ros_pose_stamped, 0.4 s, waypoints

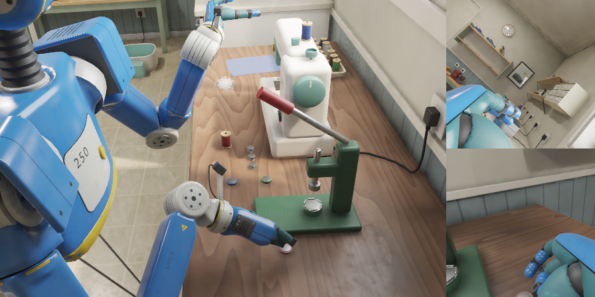R 486 -5 44, 47 55 -69, 75 -66 -1, 30, tips 16 16 107, 16 78 107, 6 44 74. L 428 477 380, 82 57 5, 57 -80 -18, 96, tips 15 12 123, 21 -106 124, 4 -106 125. Camera 419 -664 716, -5 82 -57, 100 2 -5
right_pose: {position: {x: 0.4858, y: -0.0050, z: 0.0441}, orientation: {x: -0.839, y: -0.377, z: -0.354, w: 0.166}}
right_gripper: {position: 0.0296}
right_thumb: {thumb_x: 0.0161, thumb_y: 0.0162, thumb_z: 0.1068}
right_index: {index_x: 0.0159, index_y: 0.0779, index_z: 0.1073}
right_middle: {middle_x: 0.0064, middle_y: 0.0437, middle_z: 0.0741}
left_pose: {position: {x: 0.4282, y: 0.4774, z: 0.3796}, orientation: {x: -0.672, y: -0.146, z: -0.671, w: 0.277}}
left_gripper: {position: 0.0960}
left_thumb: {thumb_x: 0.0151, thumb_y: 0.0119, thumb_z: 0.1231}
left_index: {index_x: 0.0212, index_y: -0.1056, index_z: 0.1243}
left_middle: {middle_x: 0.0040, middle_y: -0.1061, middle_z: 0.1253}

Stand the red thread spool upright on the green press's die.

right_pose: {position: {x: 0.4549, y: 0.0925, z: 0.0671}, orientation: {x: -0.748, y: -0.476, z: -0.369, w: 0.278}}
right_gripper: {position: 0.0331}
right_thumb: {thumb_x: 0.0151, thumb_y: 0.0126, thumb_z: 0.1100}
right_index: {index_x: 0.0154, index_y: 0.0811, index_z: 0.1112}
right_middle: {middle_x: 0.0064, middle_y: 0.0437, middle_z: 0.0742}
left_pose: {position: {x: 0.4285, y: 0.4778, z: 0.3793}, orientation: {x: -0.672, y: -0.146, z: -0.671, w: 0.277}}
